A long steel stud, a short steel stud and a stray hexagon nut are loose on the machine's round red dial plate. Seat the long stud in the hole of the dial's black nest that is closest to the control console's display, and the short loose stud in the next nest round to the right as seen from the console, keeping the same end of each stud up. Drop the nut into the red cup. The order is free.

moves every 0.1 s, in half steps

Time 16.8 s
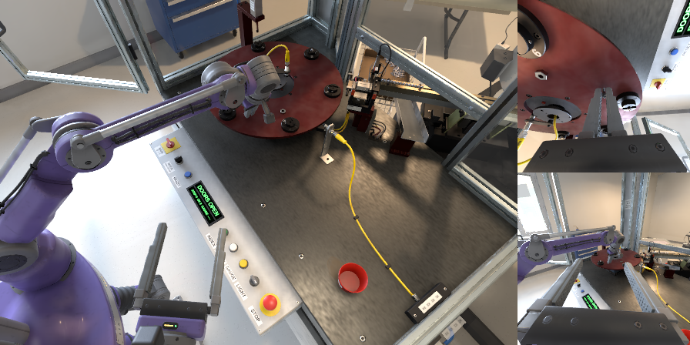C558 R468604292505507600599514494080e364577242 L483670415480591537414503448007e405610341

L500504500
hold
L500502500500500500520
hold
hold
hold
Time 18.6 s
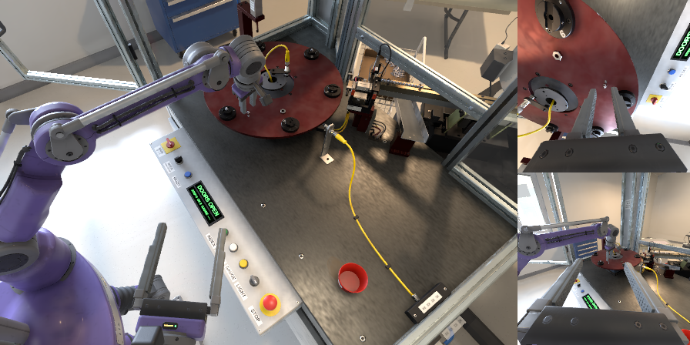C558 R468604292505507600599514494080e364577242 L483663415496596529428517433027e398603342

L497494501490478473500
L497498501491478472500
L500498500493480473500
L500498500492480474500
L500498500490478473500
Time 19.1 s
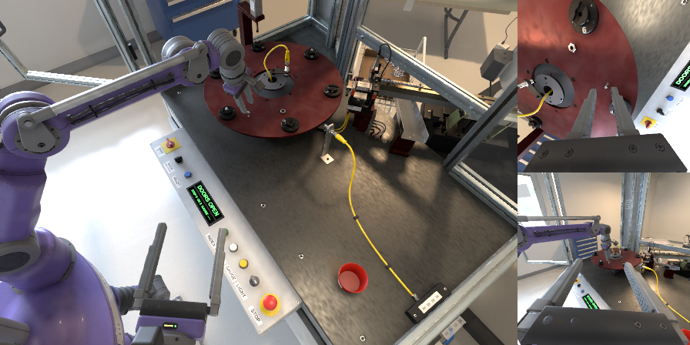C558 R468604292505507600599514494080e364577242 L483662415515596522449526418027e389595340

L500500500491478472500
L497500501493478473500
L497498501492480474500
L500498500492480474500
L500500500493478473500
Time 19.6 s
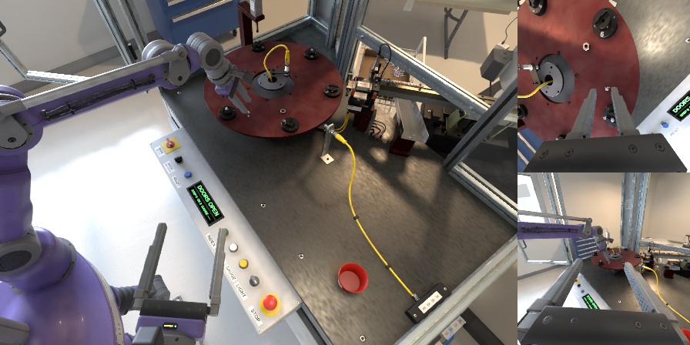C558 R468604292505507600599514494080e364577242 L483661415534592519474529408027e381588338

L500500500491478472500
L499500502491478472500
L499500502492478474500
L500500500492480474500
L500500500493480473500
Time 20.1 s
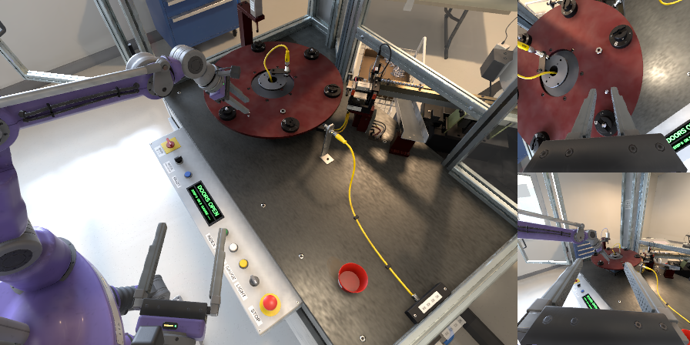C558 R468604292505507600599514494080e364577242 L483662415553582521500525403027e375584334

L498500499493478473500
L498500499492478474500
L500500500492480474500
L500500500492480474500
L500500500491478472500
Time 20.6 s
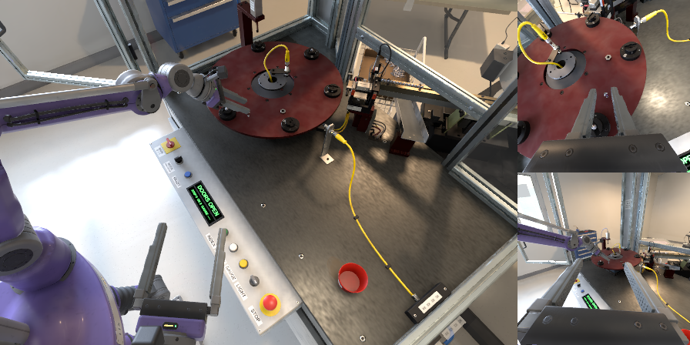C558 R468604292505507600599514494080e364577242 L482661415567569528525514404027e371581331

L500500500491478472500
L500500500492478474500
L500500500493484480500
L500500500496490486500
L499500502499494495500
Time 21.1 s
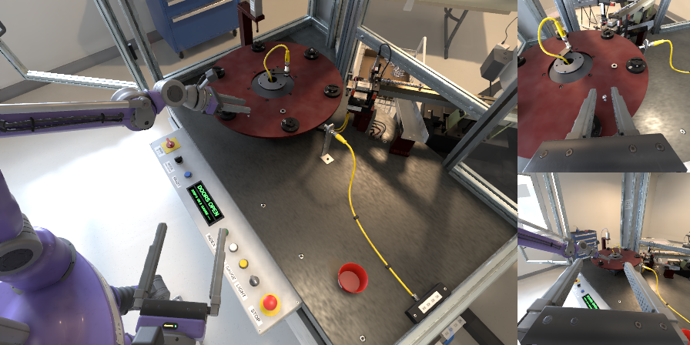C558 R468604292505507600599514494080e364577242 L482661415575556535542501409027e370580330

hold
L500500500500500500500
hold
hold
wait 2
L506514501500500500495
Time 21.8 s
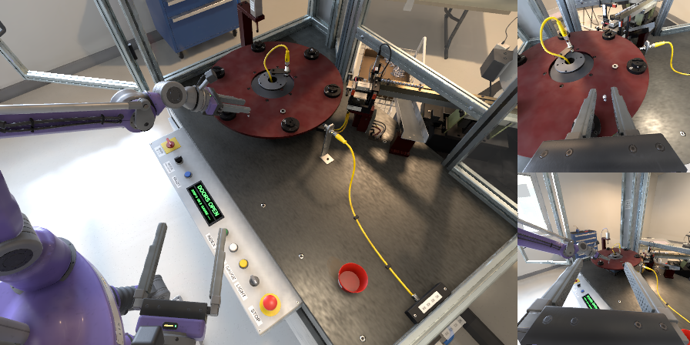C558 R468604292505507600599514494080e364577242 L482662415575556536543500410027e369580330

L511526504500500500490
L510528506
L509524505
L504514500
hold
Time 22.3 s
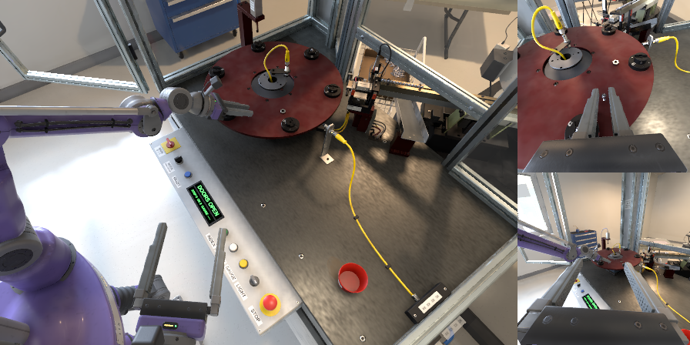C558 R468604292505507600599514494080e364577242 L485668416575556536543500410017e373582333

L500500500
L500500500500500500482
hold
L500500500
hold
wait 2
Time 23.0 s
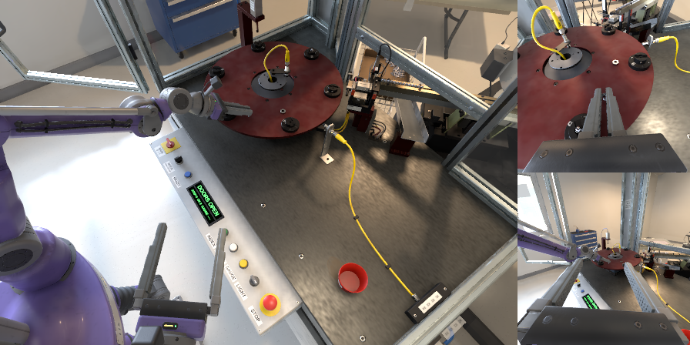C558 R468604292505507600599514494080e364577242 L485668416575556536543500410008e373582333

L508478498500502500500
L521456491500506500500
L546456480500508500500
L569466473500510500500
L585480469501510498500
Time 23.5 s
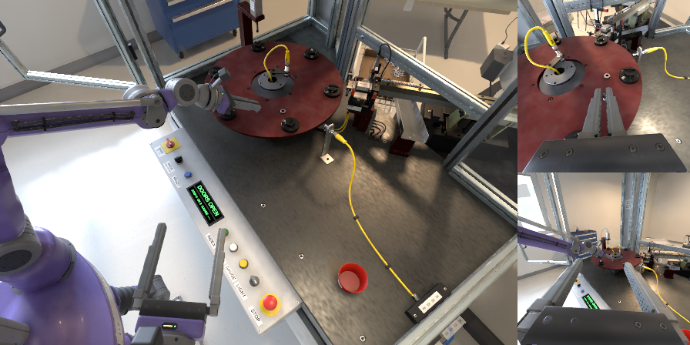C558 R468604292505507600599514494080e364577242 L494659412577556531538500407008e374582332

L594490466501510498500
L589498466500510500500
L578502469500510500500
L560506477501508498500
L540508486
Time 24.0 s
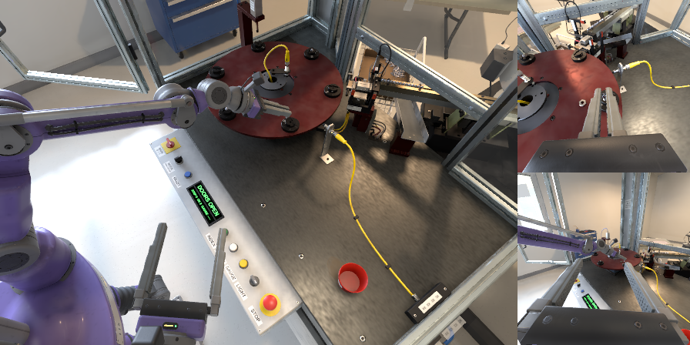C558 R468604292505507600599514494080e364577242 L516659404579556525530501405008e385589335

L518506492
hold
L500500500
L500500500
hold
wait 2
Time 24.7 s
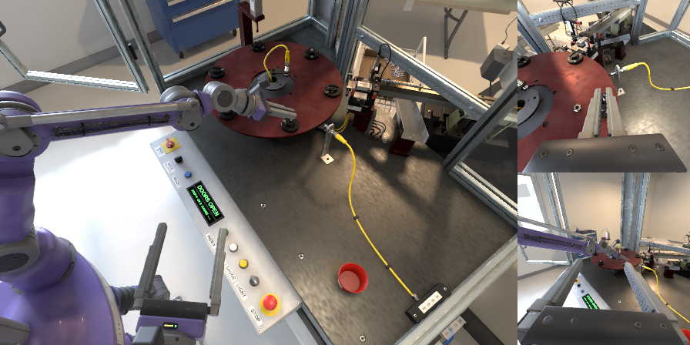C558 R468604292505507600599514494080e364577242 L518659403580555525530501404007e386590335

L498506503498500503500
L498514508496500507500
L499516506
L501512503
L500508500
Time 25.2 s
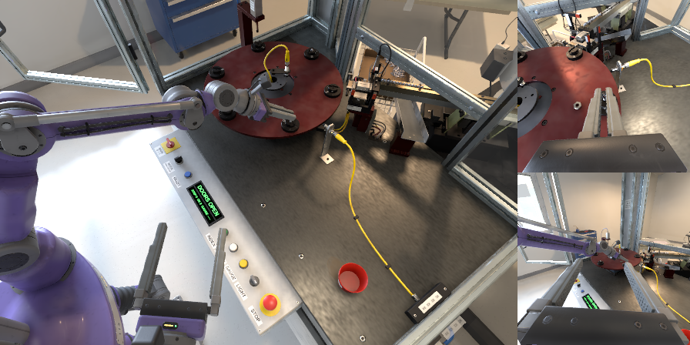C558 R468604292505507600599514494080e364577242 L518662404578558524530500404007e387591336

L500508500
hold
hold
L500502500
hold
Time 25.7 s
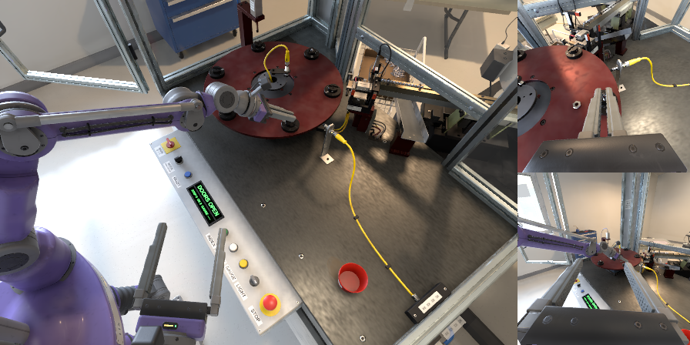C558 R468604292505507600599514494080e364577242 L518664404578558524530500404007e388592336

L500500500
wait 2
L500504500
L500508500
L500508500
L500506500
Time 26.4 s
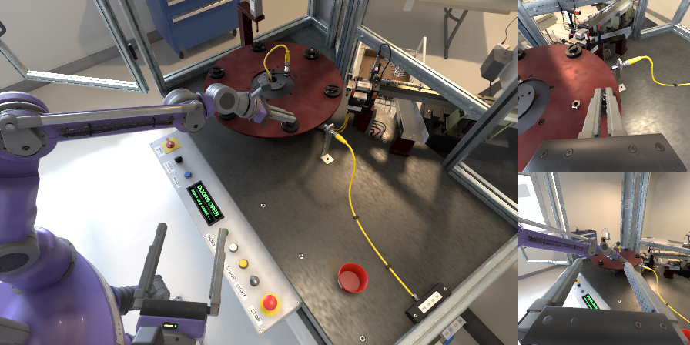C558 R468604292505507600599514494080e364577242 L518665404578558524530500404007e388592337

L500506500
L500506500500500500516
hold
hold
hold
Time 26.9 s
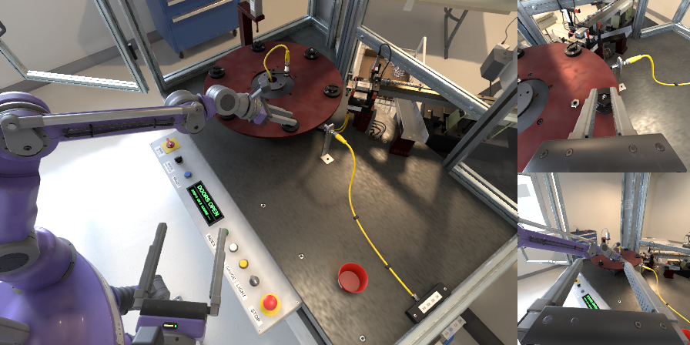C558 R468604292505507600599514494080e364577242 L518666404578558524530500404023e388592337

hold
hold
L492486514501498498514
L484474532502494497500
L474486549501492494500
L471506557502492492500
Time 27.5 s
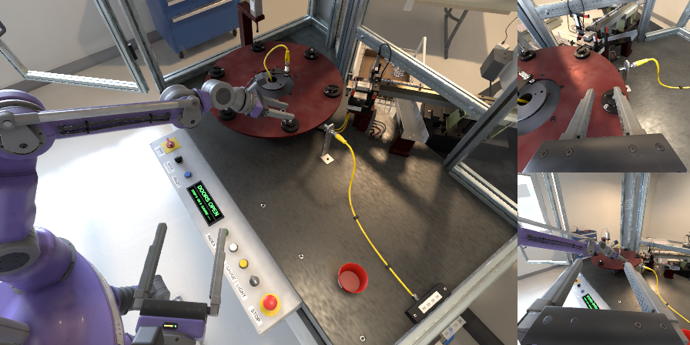C558 R468604292505507600599514494080e364577242 L515663410578556527533500406037e387591338

L474516552503492495500
L483514537502494497500
L492506518
hold
hold
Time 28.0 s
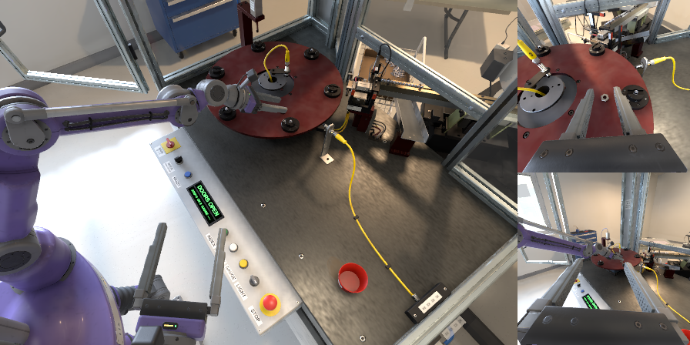C558 R468604292505507600599514494080e364577242 L511665419579553531537500407037e386593340

hold
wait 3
L504514500500500500495
L508528502500500500490
L510530503
L508524502
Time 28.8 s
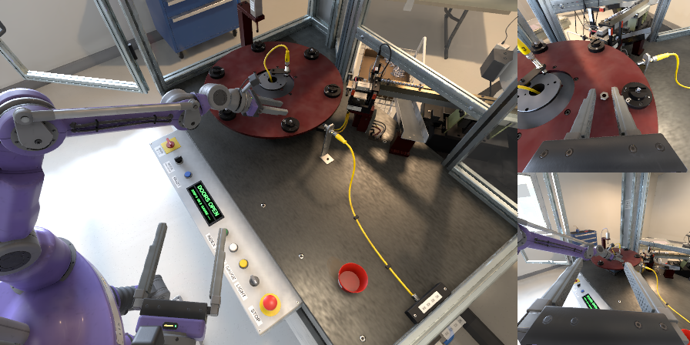C558 R468604292505507600599514494080e364577242 L512670419579553531537500407027e389595342

L504514500
L502504501
hold
L500500500500500500472
hold
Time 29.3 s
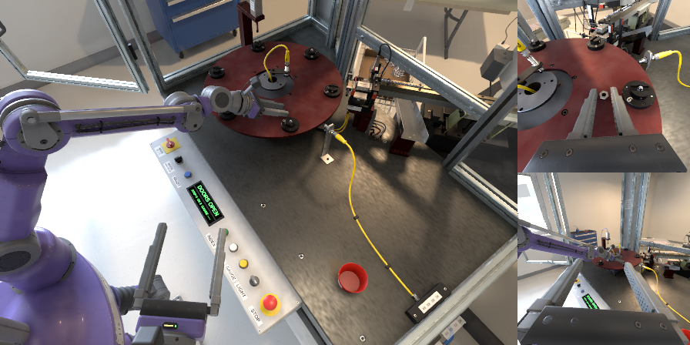C558 R468604292505507600599514494080e364577242 L513671419579553531537500407019e389596343

hold
hold
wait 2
L502476492500504500500
L505452480500508500500
L512448451500510500500
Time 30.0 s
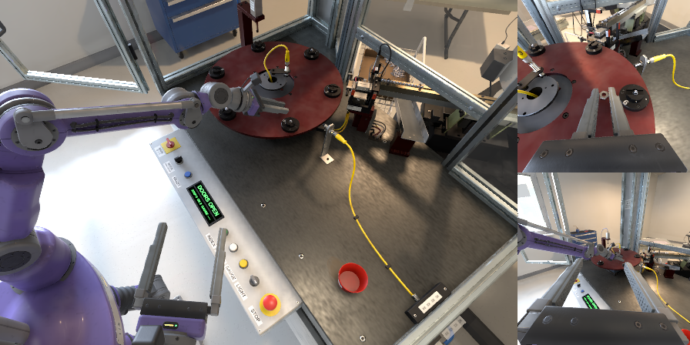C558 R468604292505507600599514494080e364577242 L513666417580553529534500406018e388594341

L518458425500514500500
L522476406501514498500
L524490398501514498500
L525498397500514500500
L524500396500514500500
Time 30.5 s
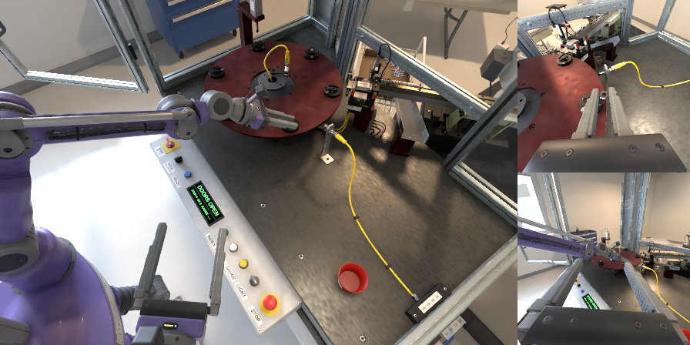C558 R468604292505507600599514494080e364577242 L519660393583553519522500402018e385588333

L524502396498512499500
L524500396498512499500
L524500396500514500500
L524502396500514500500
L525502397500514500500
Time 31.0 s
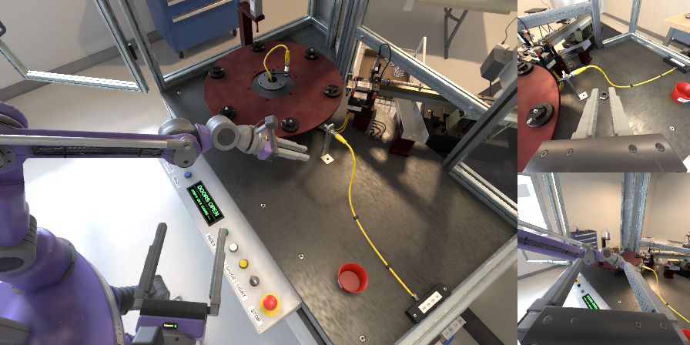C558 R468604292505507600599514494080e364577242 L525661364585552509510500401018e385586325

L525500397500512500500
L524500396500512500500
L524500396500514500500
L524502396498514499500
L524502396498512499500
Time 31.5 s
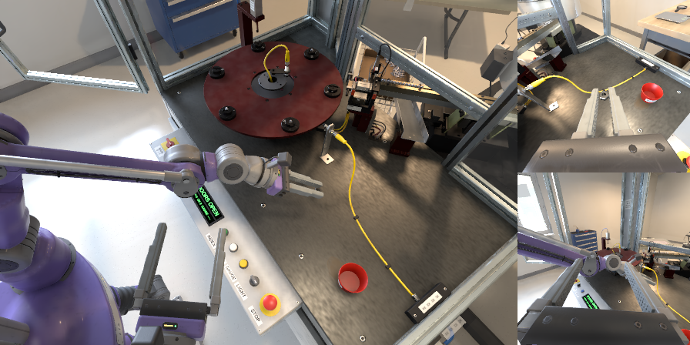C558 R468604292505507600599514494080e364577242 L532661335585552499498500400018e387586320

L525500394500512500500
L525502394500514500500
L524508396500514500500
L521518401500516500500
L518544413500516500500
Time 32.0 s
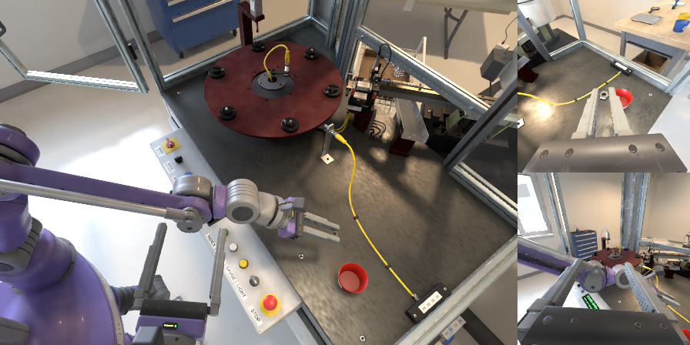C558 R468604292505507600599514494080e364577242 L538663307585552488486500401018e392588314

L515568430500516500500
L509580457500516500500
L502580480499512502500
L499564495499508502500
L498544499500506500500
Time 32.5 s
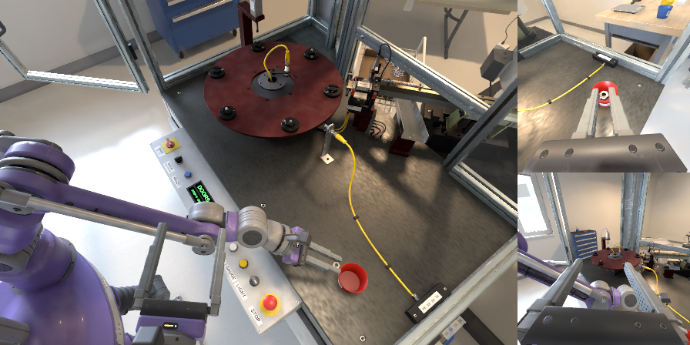C558 R468604292506507600599514494080e364577242 L540682296583552478474500403018e402597312

L500522500
hold
hold
hold
L516506496
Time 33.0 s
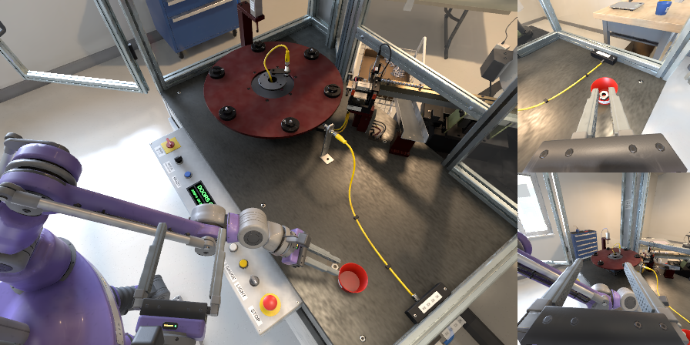C558 R468604292505507600599514494080e364577242 L540685296582552477473500404018e404598312

L534514490
L550524485
L556530484
L546534488
L536536491
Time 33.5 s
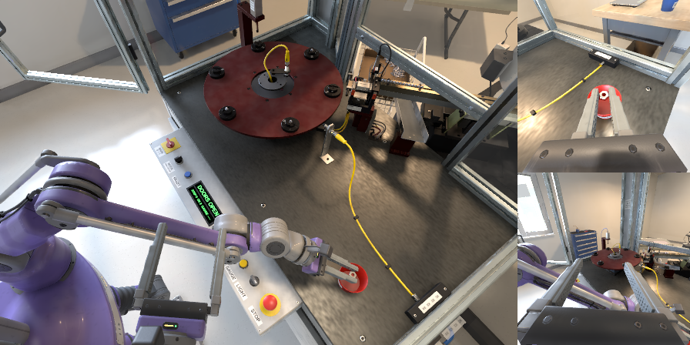C558 R468604292505507600599514494080e364577242 L553693293582552477473500404018e412609311

L522534494
L512526495500500500516
L505514499
hold
hold
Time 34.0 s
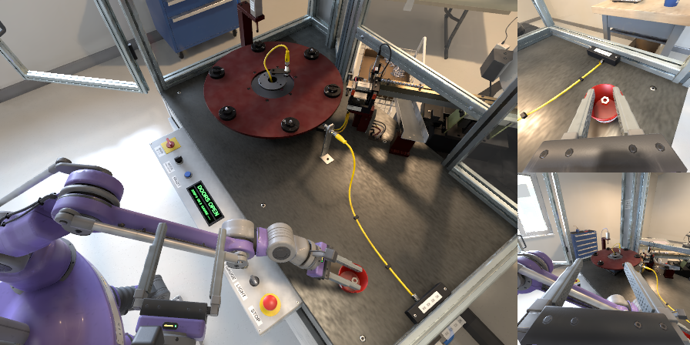C558 R468604292505507600599514494080e364577242 L555697292582552477473500404034e416614310

hold
hold
hold
hold
hold
L495480501
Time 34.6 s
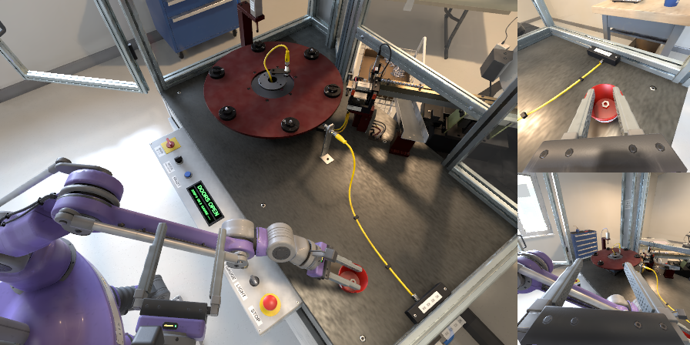C558 R468604292505507600599514494080e364577242 L555697292582552477473500404034e416614310

L486458504500500500517
L473440507
L462432510500500500536
L456436512
L458448513500500500522
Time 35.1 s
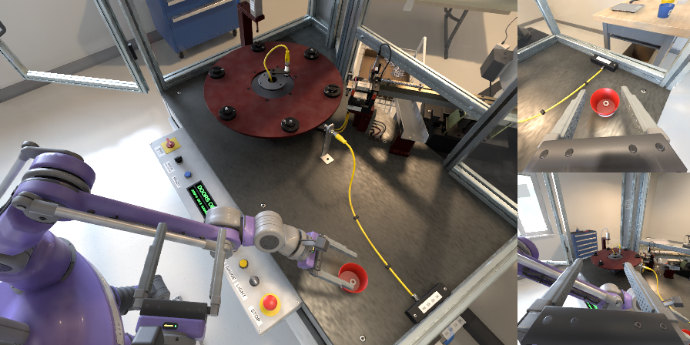C558 R468604292505507600599514494080e364577242 L547682294582552477473500404070e407601311

L466462510
L477474508
L489488503
hold
hold
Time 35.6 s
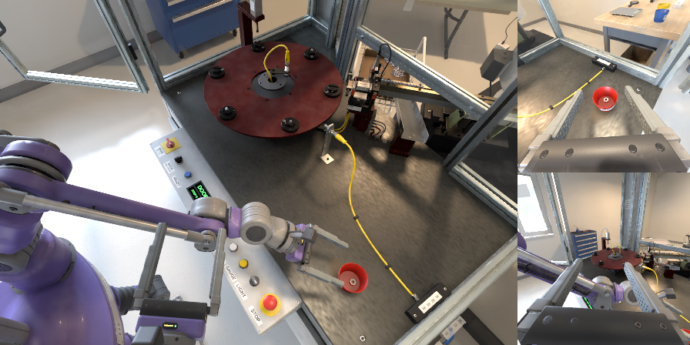C558 R468604292505507600599514494080e364577242 L542676296582552477473500404080e401596312

hold
hold
hold
hold
hold
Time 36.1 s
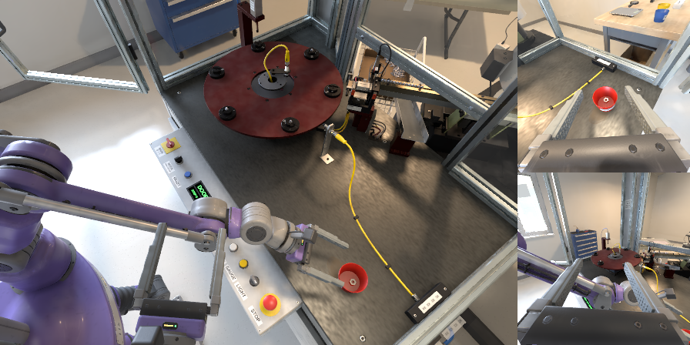C558 R468604292505507600599514494080e364577242 L542676296582552477473500404080e401596312

hold
hold
hold
hold
hold
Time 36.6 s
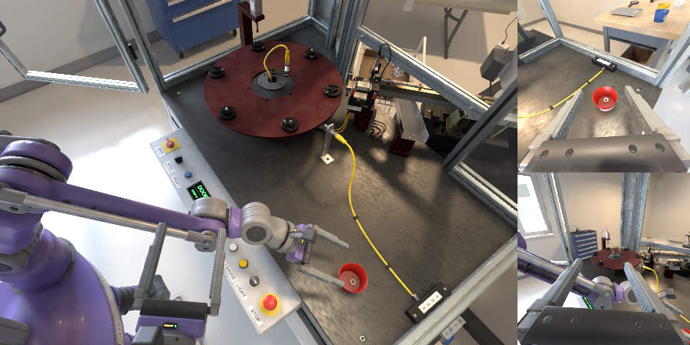C558 R468604292505507600599514494080e364577242 L542676296582552477473500404080e401596312

done
